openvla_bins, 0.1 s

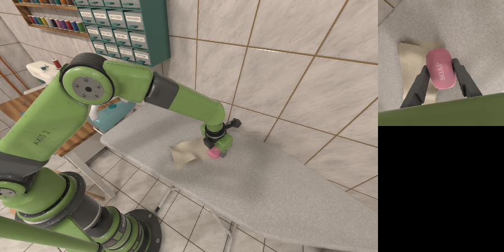R 117 98 562, 22 57 79, 61 55 -57, 51. Camera 1390, 0 -72 -70

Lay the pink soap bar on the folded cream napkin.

122 126 133 128 138 138 102
